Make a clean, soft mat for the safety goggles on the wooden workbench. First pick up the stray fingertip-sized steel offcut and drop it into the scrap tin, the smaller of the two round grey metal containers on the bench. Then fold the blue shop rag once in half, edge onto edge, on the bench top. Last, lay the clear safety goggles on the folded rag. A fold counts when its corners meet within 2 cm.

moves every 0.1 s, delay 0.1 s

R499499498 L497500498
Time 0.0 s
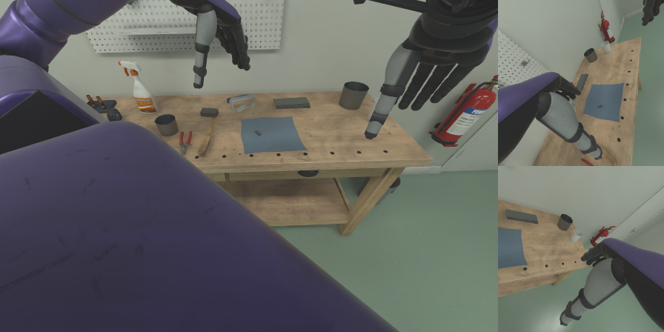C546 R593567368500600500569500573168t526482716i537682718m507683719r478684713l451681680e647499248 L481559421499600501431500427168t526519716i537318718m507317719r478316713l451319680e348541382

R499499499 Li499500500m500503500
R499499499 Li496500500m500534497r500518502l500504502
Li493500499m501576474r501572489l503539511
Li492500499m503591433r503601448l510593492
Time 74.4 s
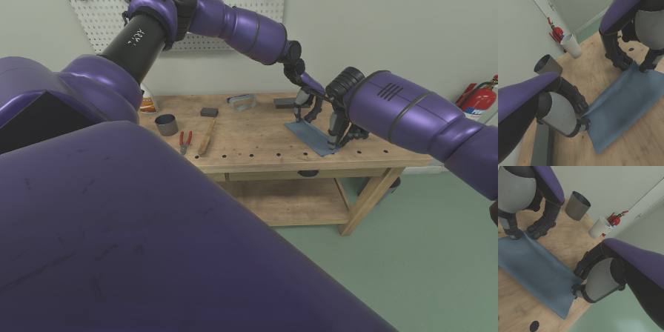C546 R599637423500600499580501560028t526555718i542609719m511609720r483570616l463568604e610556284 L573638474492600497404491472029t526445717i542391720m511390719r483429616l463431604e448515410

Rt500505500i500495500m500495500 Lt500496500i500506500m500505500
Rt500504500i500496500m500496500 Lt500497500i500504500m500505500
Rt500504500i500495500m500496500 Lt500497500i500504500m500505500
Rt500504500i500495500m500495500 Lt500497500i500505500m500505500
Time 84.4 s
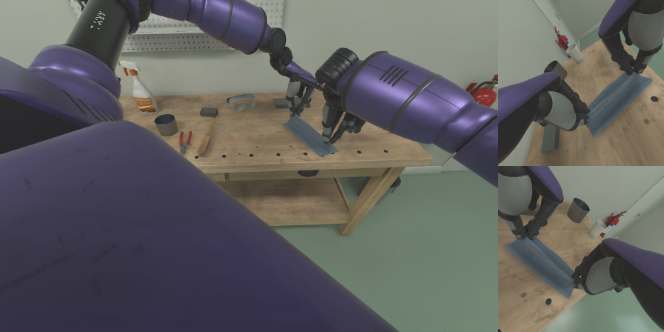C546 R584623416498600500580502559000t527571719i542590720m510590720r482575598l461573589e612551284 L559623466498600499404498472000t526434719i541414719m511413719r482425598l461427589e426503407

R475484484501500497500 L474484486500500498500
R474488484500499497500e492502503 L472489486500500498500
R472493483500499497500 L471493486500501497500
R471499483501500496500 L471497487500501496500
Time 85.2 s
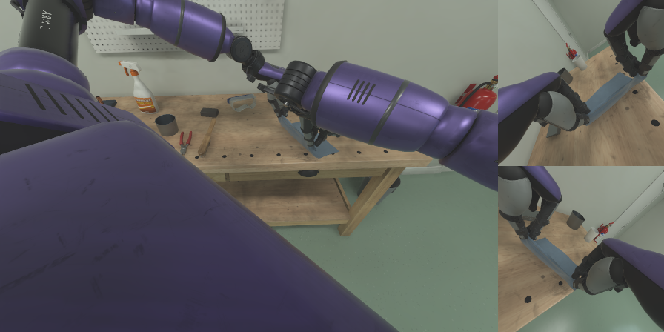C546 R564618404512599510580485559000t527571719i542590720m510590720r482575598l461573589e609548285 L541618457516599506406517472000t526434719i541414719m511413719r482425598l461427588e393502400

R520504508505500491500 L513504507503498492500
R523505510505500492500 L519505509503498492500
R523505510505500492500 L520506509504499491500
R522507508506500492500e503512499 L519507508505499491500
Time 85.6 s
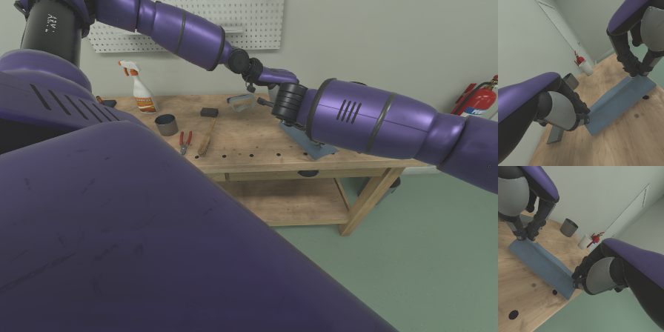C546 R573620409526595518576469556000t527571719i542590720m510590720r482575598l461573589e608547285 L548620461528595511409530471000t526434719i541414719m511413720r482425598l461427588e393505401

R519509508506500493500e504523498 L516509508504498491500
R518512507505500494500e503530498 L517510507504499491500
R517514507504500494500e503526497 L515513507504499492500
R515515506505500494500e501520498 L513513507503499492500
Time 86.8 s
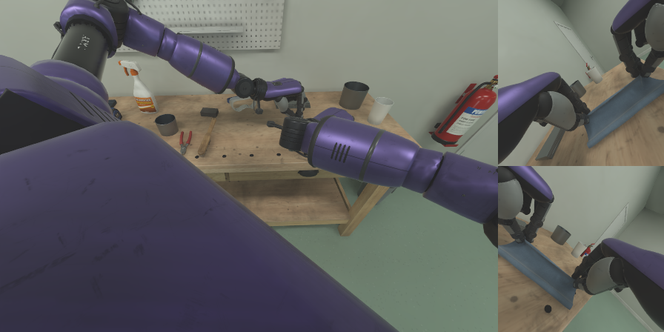C546 R588629416541586530569449551000t527571719i542590720m510590720r482575598l461573589e611563283 L563629468547586519418551473000t526434719i541414719m511413720r482425598l461427588e403519408

hold
hold
hold
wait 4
R493497495498500502500 L493496494499500504500e513494502
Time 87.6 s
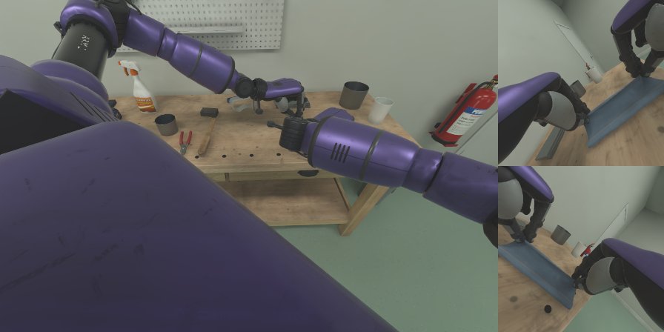C546 R588629416541586530569449551000t527571719i542590720m510590720r482575598l461573589e611563283 L563629468547586519418551473000t526434719i541414719m511413720r482425598l461427588e403519408

R486494492496500505500 L487494490498500507500e514482499
R481491489494500508500 L483489487498501509500e510480497
R479491488493500509500 L479491485497501512500e506485497
R479492490493500509500 L479492487496500513500
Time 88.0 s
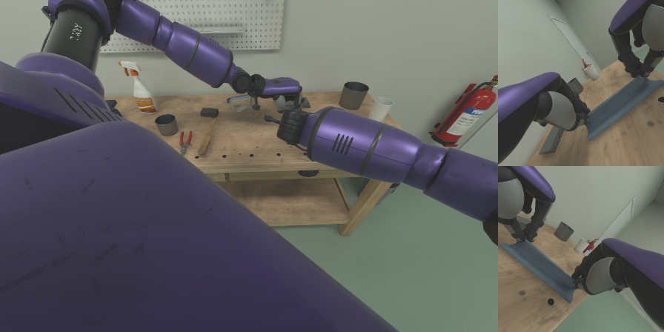C546 R581628413533591525574459554000t527571719i542590720m510590720r482575598l461573589e611562284 L556628465540590516414543472000t526434719i541414719m511413720r482425598l461427588e403511406

R480493489493500508500e497491502 L481493486496500513500
R480493489493500508500e497486503 L482492486497500512500e500501501
R481492489494500508500e497490502 L481493487497500511500e502501501
R484493490495500507500e497497501 L484494489497501509500e503505503
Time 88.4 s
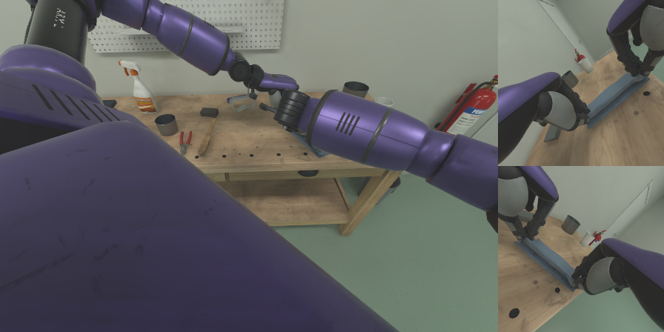C546 R572626408521596516578473557000t527571719i542590720m510590720r482575598l461573589e609557285 L547625460525596511409528469000t526434719i541414719m511413720r482425598l461427588e400501402

R487495492495499505500e498502501 L487496491498501508500e504509505
R492498496497499503500 L492497494499500506500e507510506
Le510512508
R500499498 Le511512509
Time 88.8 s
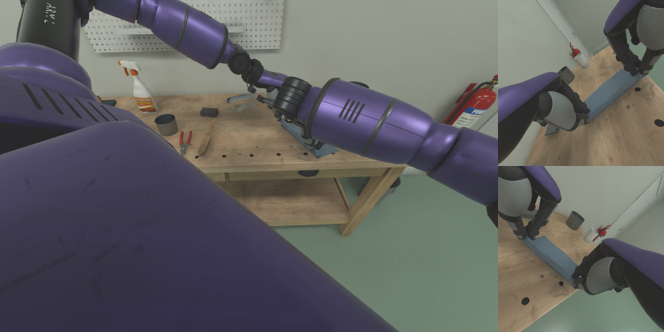C546 R567624406515598511579481559000t527571719i542590720m510590720r482575598l461573589e608555285 L542624458517598509407519469000t526434719i541414719m511413720r482425598l461427588e398498400

Le510512509
Le510512509
Le510511508
Le510511508
Le510511508
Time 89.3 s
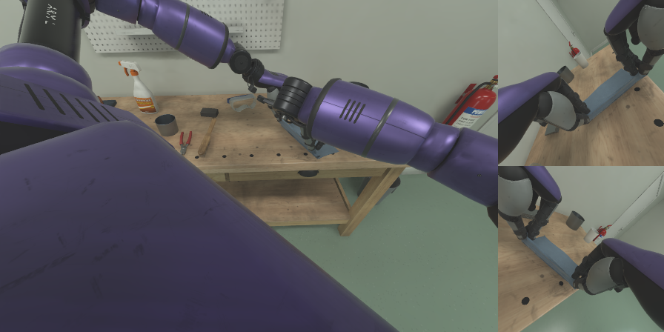C546 R567624406515598511579481559000t527571719i542590720m510590720r482575598l461573589e609555285 L542624458516598509407518469000t526434719i541414719m511413720r482425598l461427588e398499400

Le511510508
Le511511508
Le511511508
Le511510508
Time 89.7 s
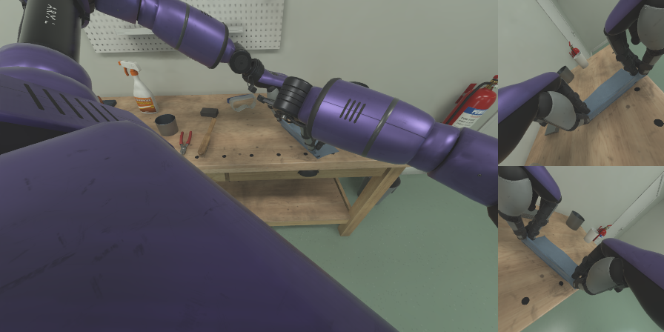C546 R567624406515598511579481559000t527571719i542590720m510590720r482575598l461573589e609555285 L542624458516598509407518469000t526434719i541414719m511413720r482425598l461427588e397499400

Le511510508
Le511510508
Le511510508
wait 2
R498490498e498491501 L497489498e506510506
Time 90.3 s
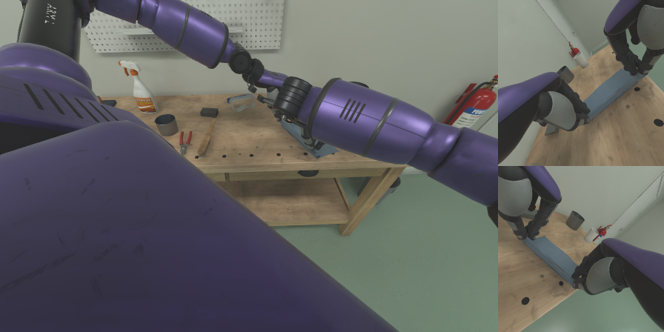C546 R567624406515598511579481559000t527571719i542590720m510590720r482575598l461573589e609555285 L542624458516598509407518469000t526434719i541414719m511413720r482425598l461427588e398499400

R496480497e498478502 L495479497e500507503
R495472496e497477501 L494472496e497505501
R496474496e497486501 L496474496500500499500e499505502
R504487500502500497500e499497500 L503487501501500496500e505512507
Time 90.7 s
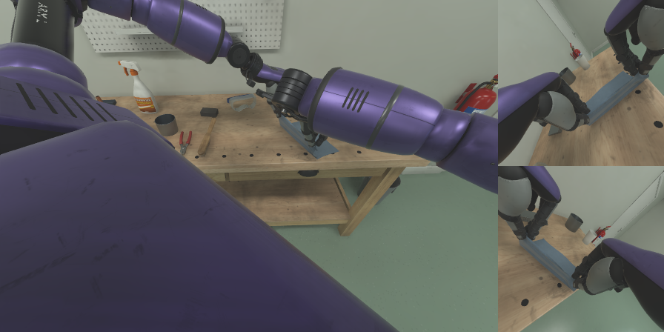C546 R566617405515598512579481559000t527571719i542590720m510590720r482575598l461573589e609547285 L541617457517598509407519469000t526434719i541414719m511413720r482425598l461427588e393498398

R511502505505500493500 L510502505503501493500e510521513
R515514507506500491500 L514513508504501491500e515524516
R517517507506500491500e501520500 L516516507504500489500
R517517506506500492500e501523500 L516517505503500489500
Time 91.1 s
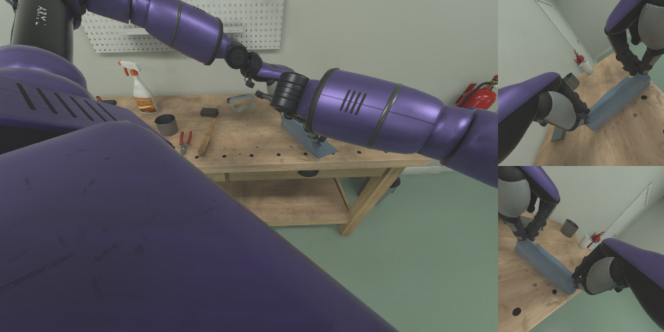C546 R570616407524596517577471557000t527571719i542590720m510590720r482575598l461573589e608546285 L545616459526596512409528470000t526434719i541414719m511413720r482425598l461427588e393500399

R517518506506500492500e501520499 L515517505503500490500
R516518507505500493500e502518498 L513517508503499491500
R515518506504500495500e501523499 L514516506503499492500
R515517505503500496500e501525498 L513517505503499494500e530519515
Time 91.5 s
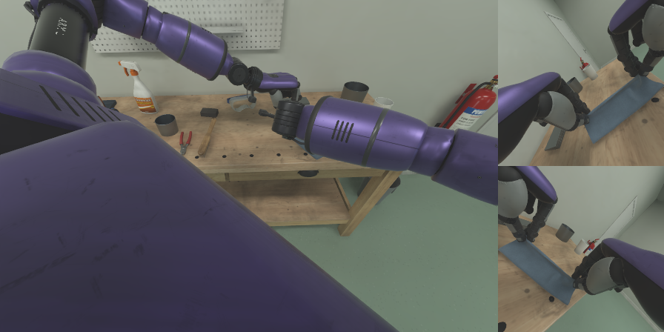C546 R578624411534591525573458554000t527571719i542590720m510590720r482575598l461573589e609552285 L553624463538591515413541472000t526434719i541414719m511413720r482425598l461427588e398507403

R515518505503500496500e501529497 L512516506503499494500e531518514
R514517505503500496500e501532496 L512515506502499495500e530519513
R511518504e500528497 L510516504
R508514503500500502500 L506513503500500502500
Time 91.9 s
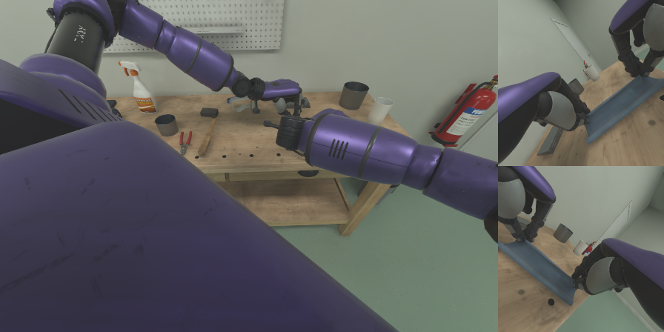C546 R585631414539588528570452553000t527571719i542590720m510590720r482575598l461573589e610562284 L560631466545588518417548472000t526434719i541414719m511413720r482425598l461427588e405513407

R503510500497500506500 L502509499498500506500
R500506498495500507500 L501504495497501508500
R500503498495500507500 L502502495498501509500e505522507
R500501500495500508500 L499501501498500509500
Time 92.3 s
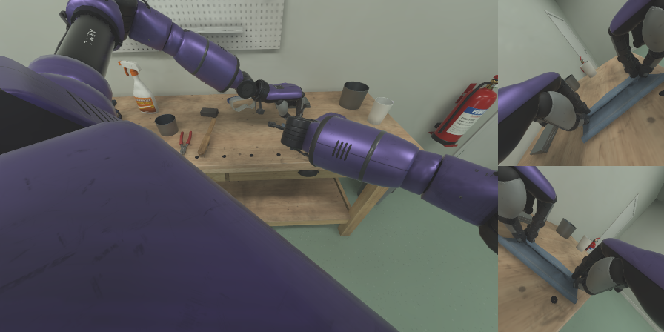C546 R586636415534591524573459554000t527571719i542590720m510590720r482575598l461573589e611565283 L562636466538591514413540472000t526434719i541414719m511413720r482425598l461427588e409515409

R500501501493500510500 L499499502497500510500e504536509
R501501501491500512500e500496501 L497500502495500512500e523514508
R502502500490500514500 L501501498494501513500e538503508
R503503499490500514500 L502503498495502515500e549495507
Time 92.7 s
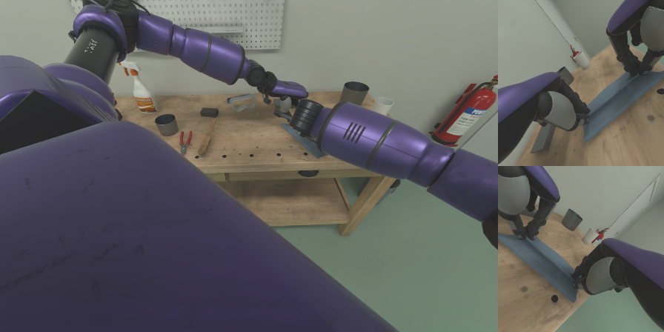C546 R586637415520597514578476558000t527571718i542590720m510590720r482575598l461573589e612563283 L561637467521597508407522471000t526434719i541414719m511413720r482425598l461427588e409523411

R502503499492500511500 L501502499496502513500
R500503498495500508500 L500502499498501509500e539498504
R499503498498500504500 L499501500500500505500
hold
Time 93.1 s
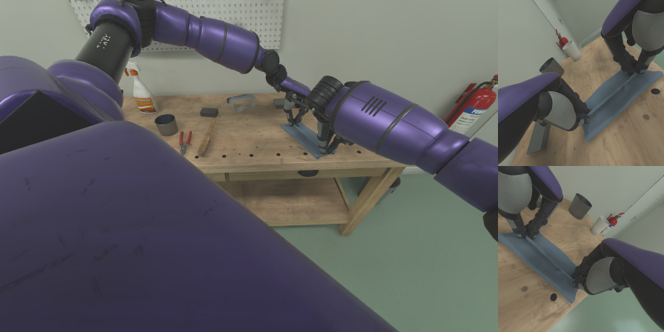C546 R585638415502600501580498559000t527571718i542590720m510590720r482575598l461573589e611562283 L560638467503600499404502472000t526434719i541414719m511413720r482425598l461427588e421518412

L498500499
hold
R499503498500500500500 Li498507497
R500503498t502523491i497488495m500490494r500500501l501499502 L500501500t503475491i498508496m499508494r500501501l501501502
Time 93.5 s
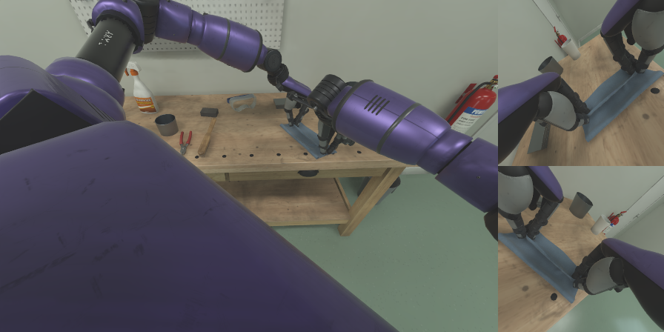C546 R585638415501600501580499559000t527571718i542590720m510590720r482575598l461573589e612562283 L560638467501600500404501472000t526434719i541414719m511413720r482425598l461427588e423517411

R502504499t501508496i499500498m501501497r500500506l502497506 L501502501t502490496i501493501m500496498r500500505l502504505
R503504500t500492499i499511500m501511499r501496514l502496511 L502502501t501506499i501483502m501483500r500501510l502505509
R504503500t499487500i500518502m500514500r500497508l501497512 L502501501t500511499i501479500m501480501r500503509l501502507
R504503500t499485501i500514500m500513501r500499504 L502501501t500515500i500479498m500484501r500502506l500501504
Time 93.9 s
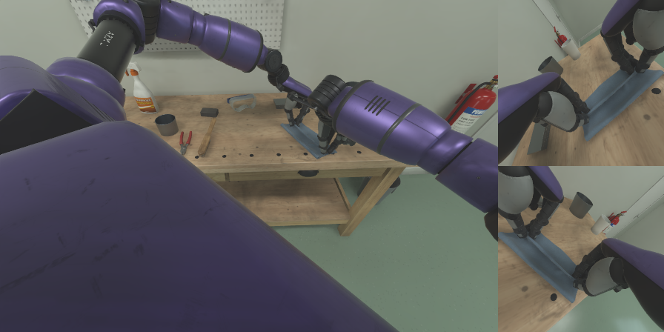C546 R586638415501600501580499559000t527571717i542594719m511594718r483573606l462570596e612562283 L561639467501600500404501472000t527432717i541409721m511406718r482426604l463431594e424517412

R503502500t499488501i500511500m500506501r500500504 L502501501t500508500i500484497m500494500r500500503l500500503
R503503500t499491501i500507500m500501501r500500504l501500502 L502500501t500505501i500495500m500497501r500500504l501500503
R502503500t499493501i500504500r500500504 L502500501i500502501l501500503
R503503500t500499500r500499503 L502501501t500494499i500500501m500501499r500502503l501500503
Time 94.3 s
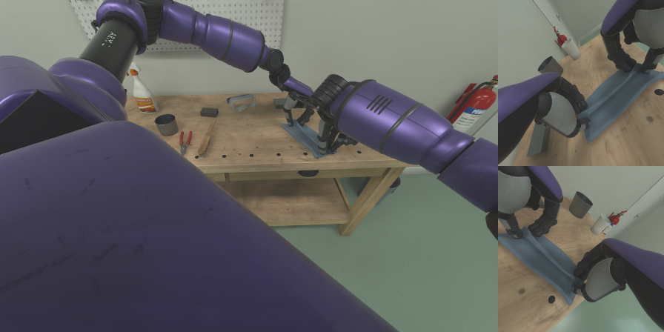C546 R587638416501600501580499559021t527559717i541608719m511605719r483571613l462569604e612562283 L562639468501600500404501472029t527445717i541387718m511392719r483427611l462432600e426518412

R503503500t500508499i500497500m500498499r500499499l501500497 L502501501t500484497i499503499m500506498r500501497l501499498
R503503500t501516496i499493498m500495497r500500495l501500495 L503501501t501479495i499505498m499508497r500500495l501499496
R502503500501500499500t502523494i499489497m500492496 L503500501t501486496r500500495l501499496
R500502499t501515495r500500495l501501496 L502499500t500496499m500502500r500499495l501499496
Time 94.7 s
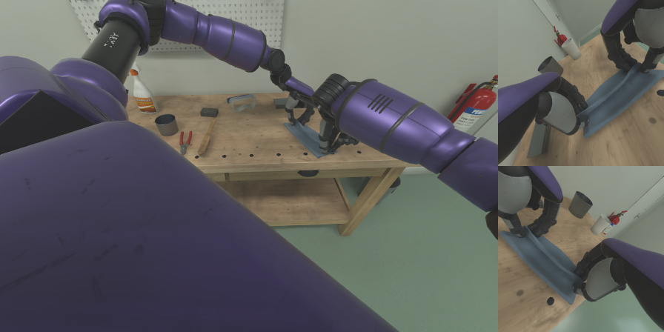C546 R588638417501600500580499559012t527565716i541606719m511602718r483570612l463569602e612562283 L564639469501600500404500472010t527431715i541392718m511397717r483429610l463431599e427518412

Rt500505499i500497500m500498500r500501495l501501496 Lt499505502i500499501m500499502r500499495l501499496
R499493498t499499501i500500501r500501495l501501496 L499491499t499508503i501497501m500498502r500499495l501499496
R499482498t499496502i500501501m500501501r500501495l501501496 L499481499t499507502r499499495l500499496
R500472499t499495502m500501501r499501495l500501496e495479504 L500471499t500505502l500499497
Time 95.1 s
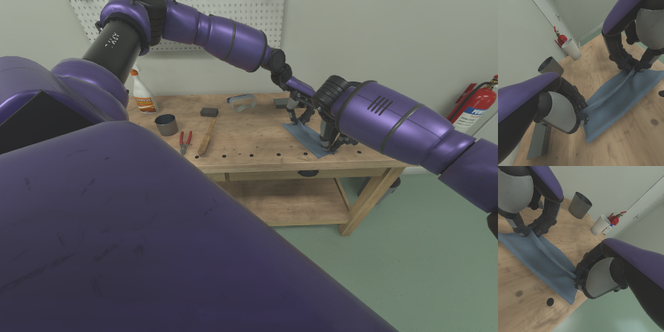C546 R588638416501600501580498560000t528576713i541600717m511598716r483571606l463570596e613561283 L564638469501600500404501472009t527430715i541393718m510399718r483428604l463430594e427518412

R499467499t499494502i500501501r499501495l500501496e494473505 L500466498t500512502i500500501m501494501r500501506l500502506
R499468499t499495502i500502501m500501501r499502497l500501497e493481504 L499469498500500500500t500510502
R499474498t500495502m500501501r499503500l500501500e492490505 L498475499i500501501r500501506
R499483499t500490502i501503501m500506502r500498515l501497513e493498503 L499483500r500500504l501500503
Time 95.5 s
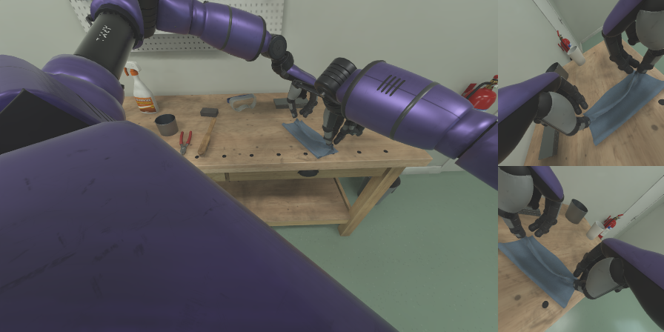C546 R589626417502600502580498559005t527569716i541602719m511599718r483572600l462571591e614551283 L565626469502600501404502472024t527442717i541391719m511393719r483429607l462431597e424513411

Re493504503 L499492499r500500504l501500503
Lr500500504l501500503
R500500499r500500503 Lr500500504l500500503
Ll500500503
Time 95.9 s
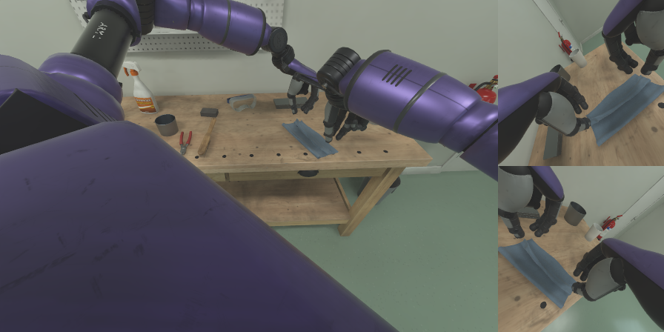C546 R589622416501600501580498559018t526560718i542604720m511605719r483570615l463568604e613549283 L564622469502600500404502472026t526444718i541392720m511392719r483429612l463431601e424511410

hold
R501499499 Lr500501501
R509500500502498502500
R520501502504495504500
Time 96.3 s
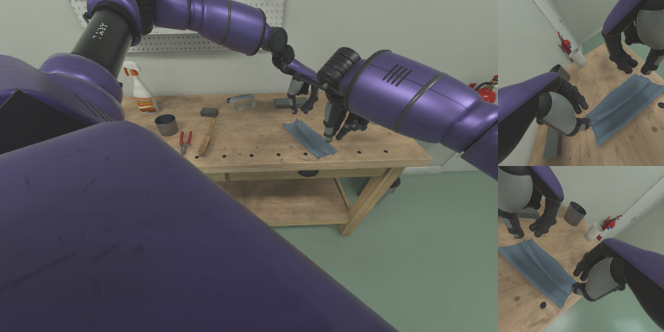C546 R589622417501600501580498560019t526559718i542604720m511605719r483570616l463568604e614549283 L564622469502600500404502472026t526444718i541392720m511392719r483429615l462431604e424511410

R532501503506492507500
R540502504507490510500
R544503505507490512500e544512472
R545503505508490513500e540512473
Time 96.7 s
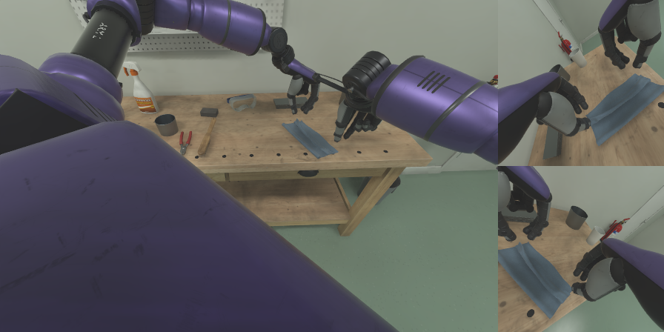C546 R600623419494599508573500568019t526559718i542604720m511605719r483570616l463568604e629552275 L564622469502600500404502472026t526444718i541392720m511392719r483430616l462431604e424511410

R546501506508491512500
R546502505508491512500
R546502506508491512500
R546503506508492512500
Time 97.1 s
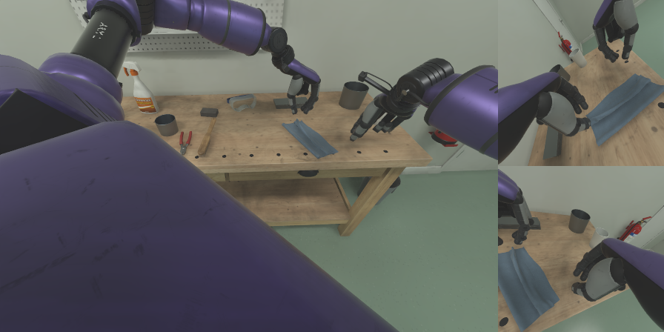C546 R618624422475596512561506579019t526559718i542604720m511605719r483570616l463568604e644556264 L564622469502600500404502472026t526444718i541392720m511392719r483430616l462431604e424511410

R543502506508493512500
R539503504508495510500
R529502503506497507500
R519501502504499504500
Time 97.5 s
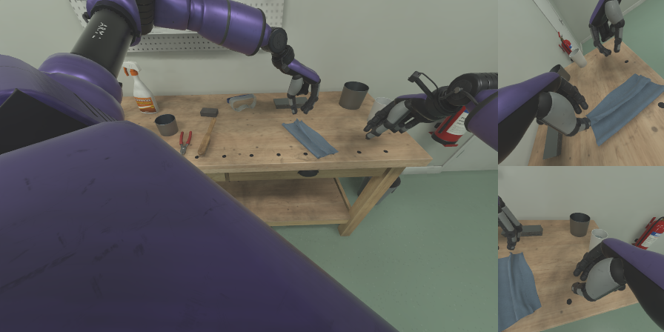C546 R635625425456589514547509588019t526559718i542604720m511605719r483570616l463568604e646564260 L564622469502600500404502472026t526444718i541392720m511392719r483430616l462431604e423511410

R507500501503501501500
hold
R498499498
hold
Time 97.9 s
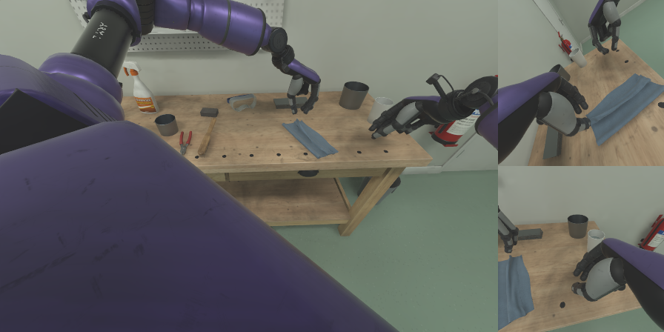C546 R640626426452586515544509589019t526559718i542604720m511605720r483570616l463568604e645566261 L564622469502600500404502472026t526444718i541392720m511392719r483430616l462431604e424511410

hold
hold
R499499498
R499499499
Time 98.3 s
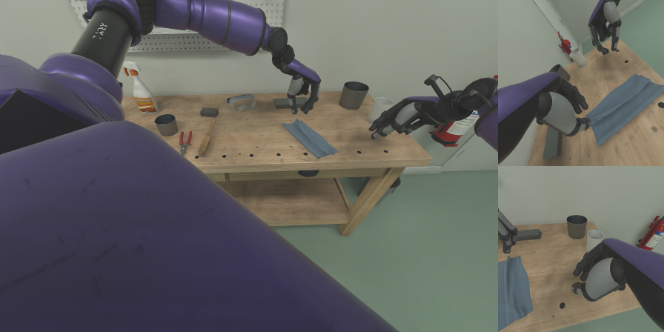C546 R640626426453587517545508589019t526559718i542604720m511605720r483570616l463568604e646566260 L564622469502600500404501472026t526444718i541392720m511392719r483430616l462431604e424511410

hold
hold
hold
R497498497
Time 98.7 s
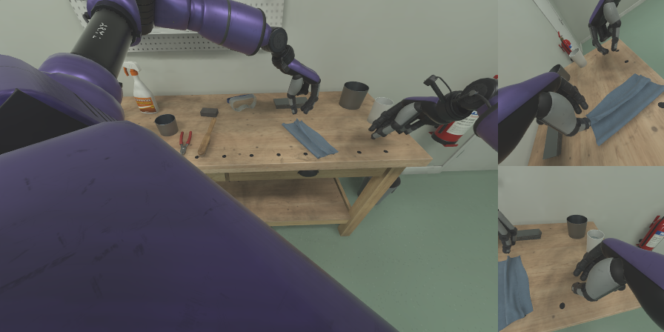C546 R640626427453586516545508589019t526559718i542604720m511605720r483570616l463568604e646566261 L564622469502600500404502472026t526444718i541392720m511392719r483430616l462431604e424511410

R487498496499503497500
R475498493498506494500
R461497491497507491500
R454497489495508489500
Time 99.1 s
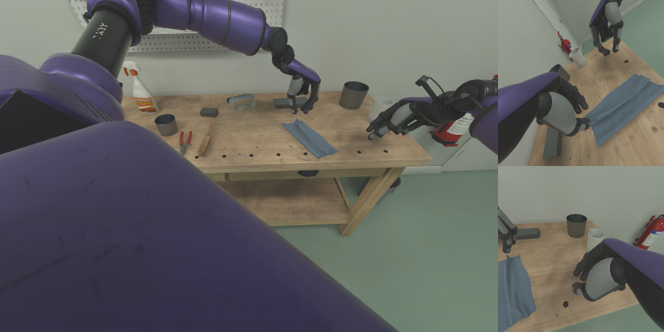C546 R635626425457588518550507586019t526559718i542604720m511605720r483570616l463568604e648565258 L564622469501600500404501472026t526444718i541392720m511392719r483430616l462431604e424511410

R448498490493509488500e478485522
R446499490491509487500e467485531
R445500490489508488500
R446500489488509489500 L498499499
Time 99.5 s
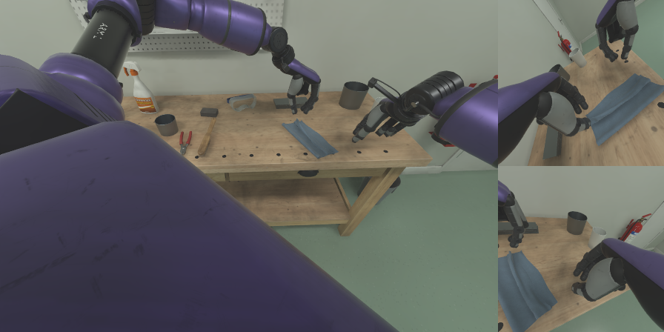C546 R616626421475595519565502576019t526559718i542604720m511605720r483570616l463568604e647558261 L564622469501600500404501472026t526444718i541392720m511392719r483430616l462431604e424511410

R446499489488509489500 L497506498
R446500490488509489500 L496514496500500501500
R453505492489508490500 L496519496
R464512494491506492500 L497518497
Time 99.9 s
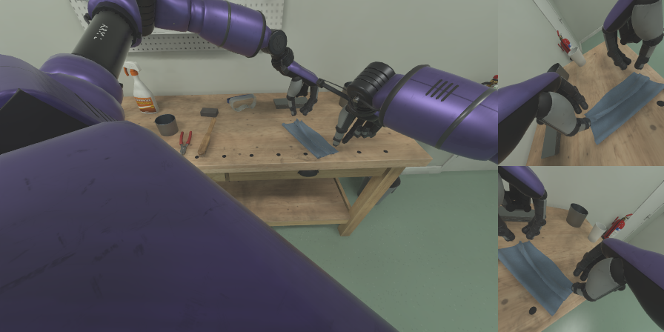C546 R595627416492599509577500564019t526559718i542604720m511605720r483570616l463568604e628549276 L564625468501600500404500472026t526444718i541392720m511392719r483430616l462431604e424512410

R479515495494503495500 L498516497
R491515497 L498514497
R498514498 L499513498500500501500
R500513498 L499512499
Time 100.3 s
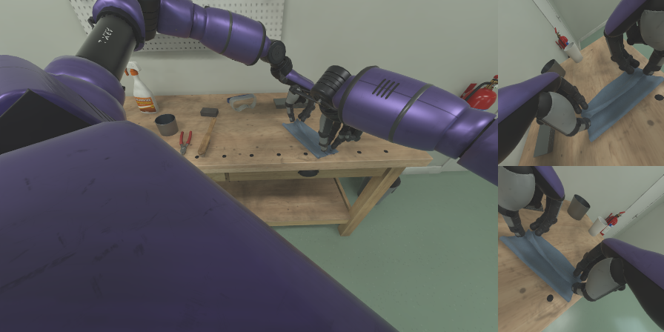C546 R586633414501600500581499559019t527559718i542604720m511605720r483570616l463568604e613549283 L563633468500600499404500472026t526444718i541392720m511392719r483430616l462431604e425515411

R499512499 L499511499
R499510499 L498510498
R499506499 L499506498
hold
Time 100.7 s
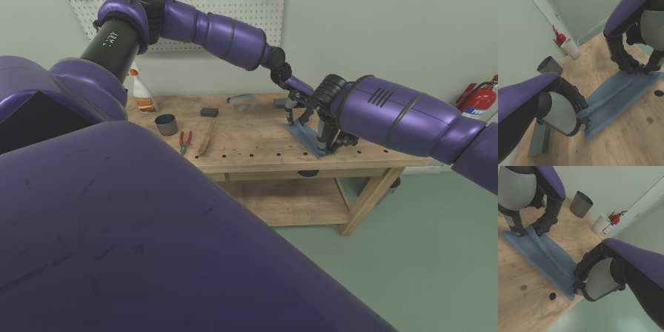C546 R586638414500600500580500560019t526560718i542604719m511605719r483570616l463568604e613552283 L563639468499600499404499472026t526444718i541392720m511392719r483430616l462431604e427518412

hold
Ri500501500 Lm500499501
Rt501496500i500504500m501503500 Lt500503500i501496500m500496501
R500505499t501486500i500514500m501513500 L501502500500500501500t500513500i501486500m499486501
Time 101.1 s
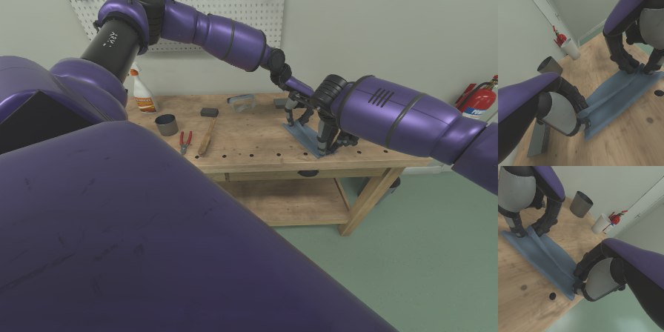C546 R586638415500600500580500560019t526559717i541604719m511605719r483570616l463568604e613552284 L563639468500600499404500472026t526444718i541393719m511392719r483430616l462431604e427518412

R502505500t501480500i500520500m500519500 L502502501500500502500t500516499i501483499m499484500
R503505501t501479501i500519500m500518500 L503502501t500514499i500485500m499485500
R503504500499500501500t500483501i500514500m500512500 L503502501i500490501m500491501
R502504500t500487501m500507500 L502502501t500498500i500492501m500494501
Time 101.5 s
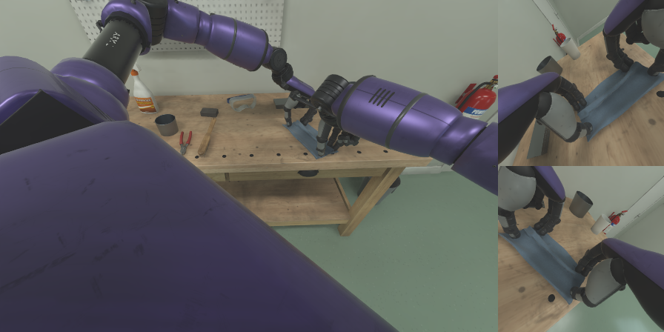C546 R587638415500600500580500560053t527544717i541623718m511623718r483570616l463568604e613552284 L564639468499600499404498472058t526460717i541377718m510377718r483430616l462431604e428518412

R502505500t500505500i500502500m500501500r500500499 L502502501t501487499i500502500m500504500r500499497l501500498
R503505500500501500500t500520497i500495500m499493499r500501495l500501496 L502502501t501478497i499509499m500510498r500500495l501499495
R504505500t501529495i499490499m499488498r500500495l501501495 L502502501t502476495i499512498m500513497r500500495
R504505501499500501500t502524495i499490499m500489498r500500495l501501496 L501502501i499509499r500500495l501499496
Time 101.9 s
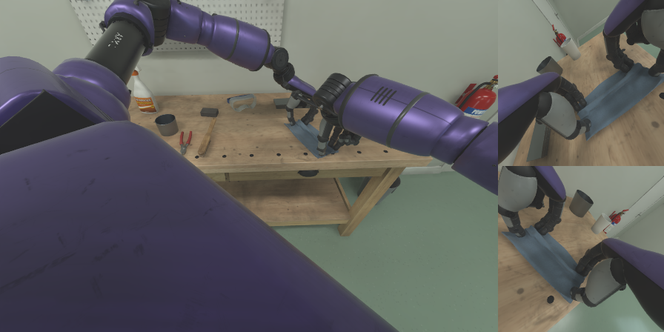C546 R588639416499600500580501559044t527552715i541622718m511621717r483571612l463569601e613552284 L566639469499600499404498472036t527443715i541380718m510382717r483430612l463431600e430518412

R503504500499500501500t501513497m500494499r500501495l501501496 L500501500500499501500t499517504i501498502m501495503r500500504l500500503
Rt500503500i500496500r500501495l501501496 Li501494503r500500504l500501503
R500503498t499495502i500500501m500500501r500501495l501501496 Li501493503l500501503
Rt499492503m500502502r500501495l500501496 Li501494502r499500502l500501502
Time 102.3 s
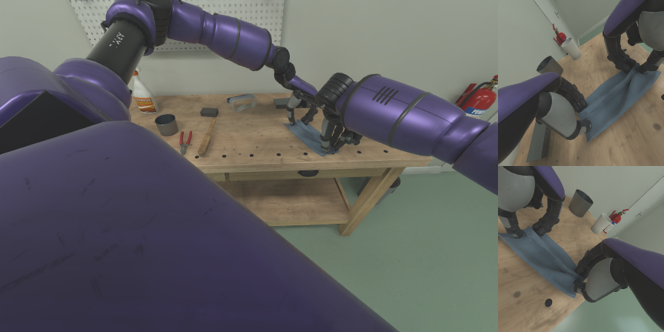C546 R590639417499600500580501559019t528568712i540614717m511613716r483571606l463571596e613552284 L566639469498600499404498471045t527454717i541383719m511382719r483430614l463431602e431518412

R499502498t499491503i501502502r499501495l500501496 L499502500i501494501m500497501
R499494498t499493503i501503502m500502502r499501495l500501496e492508503 L499494500
R500485498t499494502r499502497l500501498 L498484499l501500501
R502475499r500502500l500500501 L499473499i500499500
